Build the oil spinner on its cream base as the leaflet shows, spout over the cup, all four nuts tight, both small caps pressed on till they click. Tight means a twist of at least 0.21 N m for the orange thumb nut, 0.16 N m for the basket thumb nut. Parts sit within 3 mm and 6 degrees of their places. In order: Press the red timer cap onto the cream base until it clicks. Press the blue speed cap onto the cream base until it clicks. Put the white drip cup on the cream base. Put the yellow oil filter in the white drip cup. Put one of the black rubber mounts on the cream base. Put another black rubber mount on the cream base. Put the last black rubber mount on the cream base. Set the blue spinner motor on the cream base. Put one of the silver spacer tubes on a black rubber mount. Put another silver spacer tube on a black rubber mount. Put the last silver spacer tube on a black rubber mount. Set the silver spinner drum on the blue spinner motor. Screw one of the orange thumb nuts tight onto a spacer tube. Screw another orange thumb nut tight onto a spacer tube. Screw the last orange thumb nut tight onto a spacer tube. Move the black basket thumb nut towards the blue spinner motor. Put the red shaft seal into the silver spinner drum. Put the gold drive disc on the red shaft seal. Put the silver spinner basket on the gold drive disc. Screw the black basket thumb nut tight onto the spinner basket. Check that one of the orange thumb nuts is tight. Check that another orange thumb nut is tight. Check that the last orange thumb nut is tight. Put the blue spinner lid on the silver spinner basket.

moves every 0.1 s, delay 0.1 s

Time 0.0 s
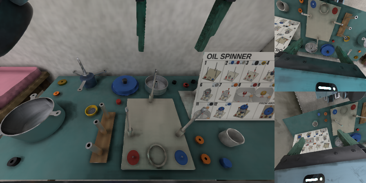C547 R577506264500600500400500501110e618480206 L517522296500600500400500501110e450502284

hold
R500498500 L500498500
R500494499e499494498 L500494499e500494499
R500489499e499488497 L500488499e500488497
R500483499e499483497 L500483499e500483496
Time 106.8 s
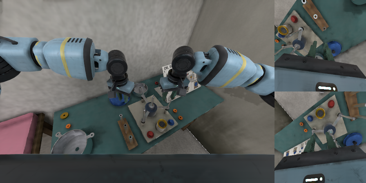C547 R537596318501600500401501484036e608548289 L480599320500600500410500543024e408526297

R461511468499499500500 L453516482499496501500
R461512470500498500500 L454521484499496501500
R460513471 L456525485500496500500e466512477
R459515471 L461532487500496500500e471514479
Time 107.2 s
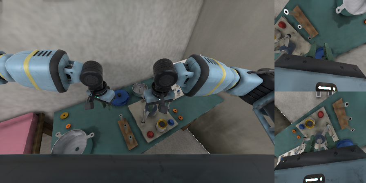C547 R520600305500600500402500482036e596551296 L458606313500600500407500537024e388530288

R459517472499499500500 L468537489500496500500e479518484
R460520473 L478537493500496500500
R463525473500499501500 L487534496500497501500
R470529477e468516501 L494525499500498501500
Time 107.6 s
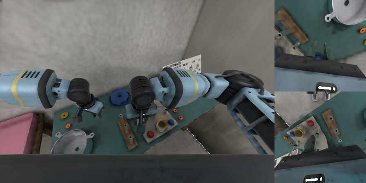C547 R502608292501600500402501481036e578556301 L444621308500600500405500531024e378537280

R479532483500499500500e476516499 L498516500500499500500
R488527490 L500507500
R495520495500499501500 L500503499
R499511498
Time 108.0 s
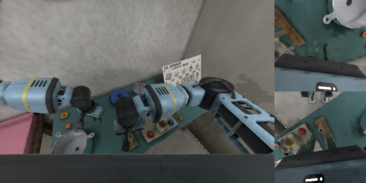C547 R491621285501600500402501480036e566564301 L443629308500600500404500529024e378541281

hold
R500501500
hold
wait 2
R501506501
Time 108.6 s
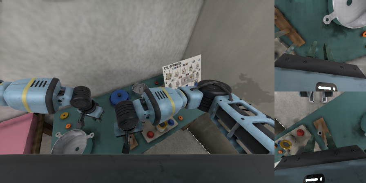C547 R491624284500600500402500479036e567565300 L443629308500600500404500529024e378541281

R500512501
R500519500
R500523499
R500523499500500499500
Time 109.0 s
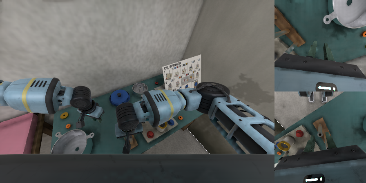C547 R491629284500600500402500479036e567568300 L443629308500600500404500529024e378541281

R499519500
R499513500
R500508500
hold
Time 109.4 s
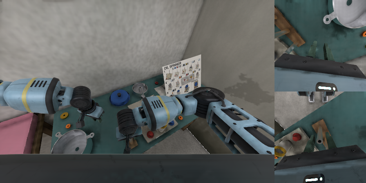C547 R491637284501600500402501479036e566573298 L443629308500600500404500529024e378541281

hold
R500500500500500500464
hold
hold
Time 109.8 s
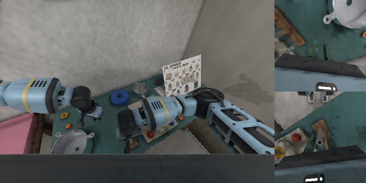C547 R491638284501600500402501479030e566573298 L443629308500600500404500529024e378541281

hold
hold
hold
R500494499500500501500
R500486499
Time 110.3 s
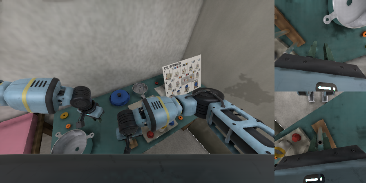C547 R491638284501600500402501479017e566573298 L443629308500600500404500529024e378541281

R500477500e501485505
R500468500
R503459502
R507454506
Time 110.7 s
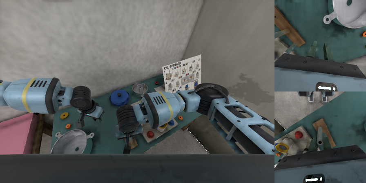C547 R491628284500600500402500479017e566568300 L443629308500600500404500529024e378541281

R512454511
R517456515
R522458518
R526462520e528474498
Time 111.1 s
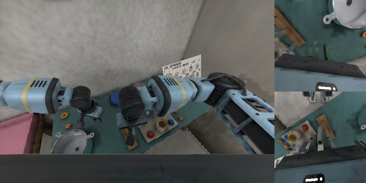C547 R496608288500600500402500479017e572557301 L443629308500600500404500529024e378541281

R529467523
R532471525
R534474527
R535475529
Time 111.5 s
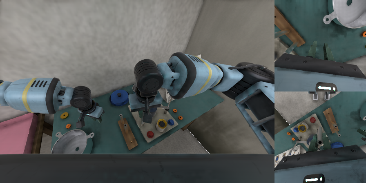C547 R509593298499600500402499479017e586548300 L443630308500600500404500529024e378541281

R537478530
R538482529
R539486529
R538489530
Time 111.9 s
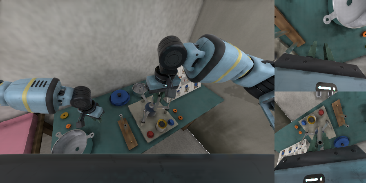C547 R525584311499600500402499479017e599544294 L443630308500600500404500529024e378541281

R538492531
R538494531
R536497529
R532501525e513498491
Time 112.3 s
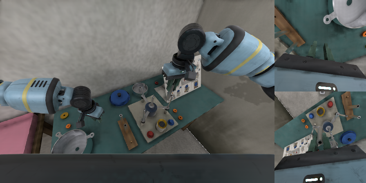C547 R542580324499600499402499479017e609543289 L443630308500600500404500529024e378541281

R522507517
R511509509
R504508503
R501504501
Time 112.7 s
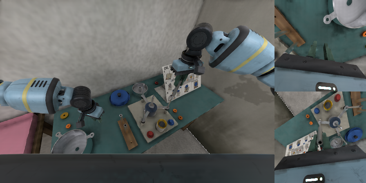C547 R552582332500600500402500479017e612543286 L443629308500600500404500529024e378541281

hold
hold
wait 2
R499501501
R499502501
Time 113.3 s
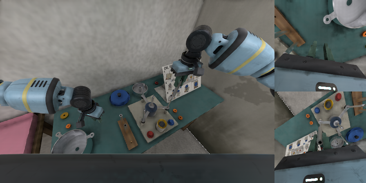C547 R553583332500600500402500479017e613544286 L443630308500600500404500529024e378541281

R500503501501500500500
R500503501
R500504501
R500504500
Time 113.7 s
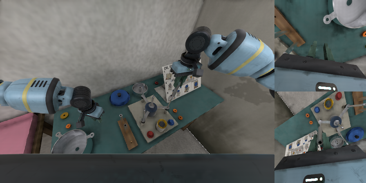C547 R553584332500600501402500479017e613545286 L443630308500600500404500529024e378541281

R500504500
R500504499
R500504499
R500504500
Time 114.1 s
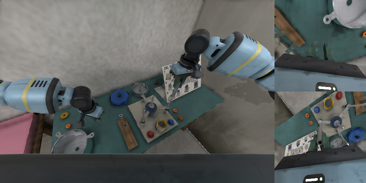C547 R553586332500600501402500479017e613545286 L443630308500600500404500529024e378541281

R500504500
R500503500
hold
hold
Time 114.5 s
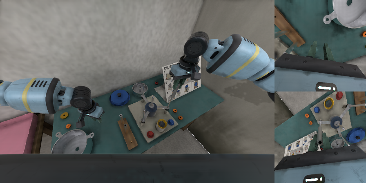C547 R553588332500600501402500479017e613546286 L443630308500600500404500529024e378541281

hold
R500507500
R500514500
R499521500
R499525500
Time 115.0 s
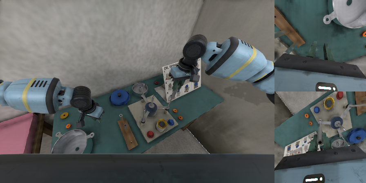C547 R553591332500600501402500479017e613548286 L443630308500600500404500529024e378541281

R499527500
R500527500
R500528499e501510498
R500527499e501509498
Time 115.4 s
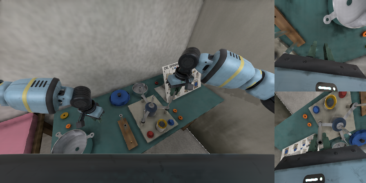C547 R552603333500600501402500479017e613553285 L443630308500600500404500529024e378541281

R500525499e500510499
R500523499e500510499
R500518499
R500511499
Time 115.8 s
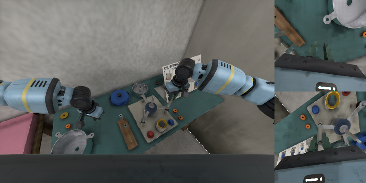C547 R552614332500600501402500479017e613557284 L443629308500600500404500529024e378541281

R500506499
R500503499500500500515 L500500500
R499501499500500500512
hold
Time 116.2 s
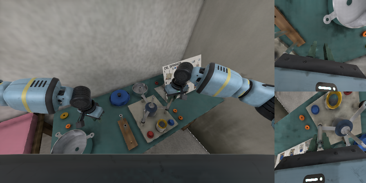C547 R552617332500600501402500479025e613559284 L443629308500600500404500529024e378541281

hold
hold
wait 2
R500493500
R500486500
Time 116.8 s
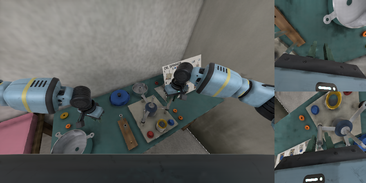C547 R552617332500600501402500479029e613559284 L443629308500600500404500529024e378541281

R500479501
R499473500
R495465498
R488461493
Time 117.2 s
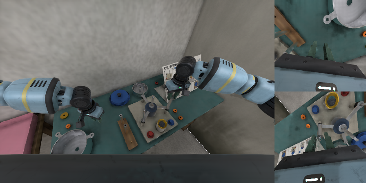C547 R552608332500600501402500479029e613555285 L443629308500600500404500529024e378541281

R476464488e489482510
R465471484499500500507e482484514
R459479481e476490515
R455485480e472493516
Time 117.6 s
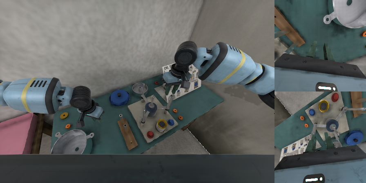C547 R542593327500600501402500479033e608548289 L443629308500600500404500529024e378541281

R454493478
R453499477
R453501477
R454506476
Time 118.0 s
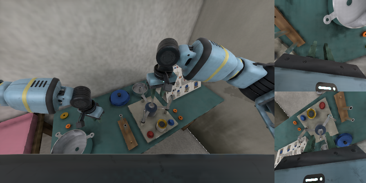C547 R522589318500600500402500479036e595547296 L443629308500600500404500529024e378541281

R456512477
R457515478e464505508
R459521479e464508506
R461527481e465513504
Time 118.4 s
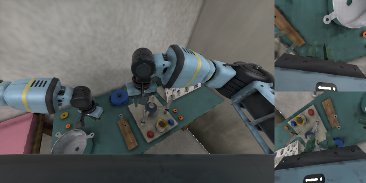C547 R502593308500600500402500479036e578549301 L443629308500600500404500529024e378541281

R467535484
R473539487
R481541490
R488538492
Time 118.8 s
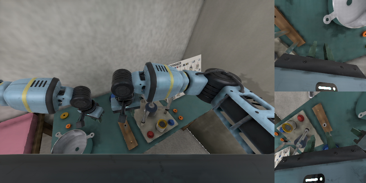C547 R487608301500600500402500479036e564556302 L443629308500600500404500529024e378541281

R494530496
R498521499
R499511500
R500504500
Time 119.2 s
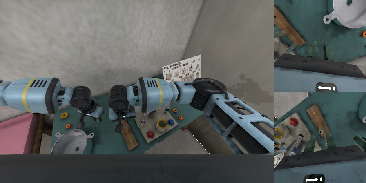C547 R484621299500600500402500479036e561564301 L443629308500600500404500529024e378541281

R500501500
hold
hold
R500507501
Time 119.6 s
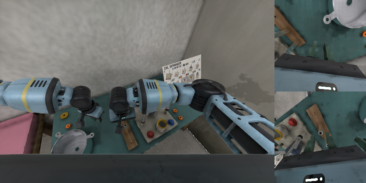C547 R484623299500600500402500479036e561565301 L443629308500600500404500529024e378541281

R500514502
R499522501499500500500e499508498
R499526500
R500525499
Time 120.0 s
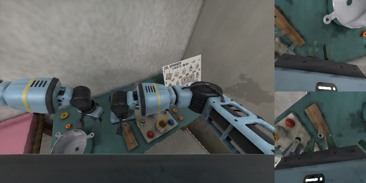C547 R483630300500600499402500479036e560567300 L443629308500600500404500529024e378541281

R500520499
R499514500
R500509500
R500504500
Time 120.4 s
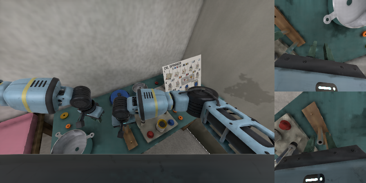C547 R483638299500600499402500479036e560572299 L443629308500600500404500529024e378541281

hold
hold
R500500500500500500464
hold
hold
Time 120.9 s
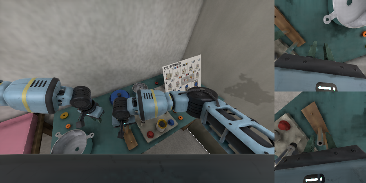C547 R483639299500600499402500479030e560572298 L443629308500600500404500529024e378541281

hold
hold
hold
R500493500 L500491500
R500486500 L499482500
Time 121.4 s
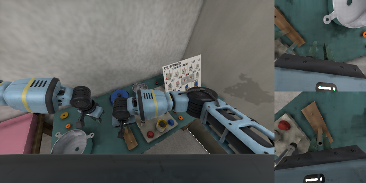C547 R483639299500600499402500479017e560572298 L443629308500600500404500529024e378541281

R500477501 L500472499
R500469501 L500467498
R502459503e503476506 L501469499e497483494
R504453506e504472507 L501475500
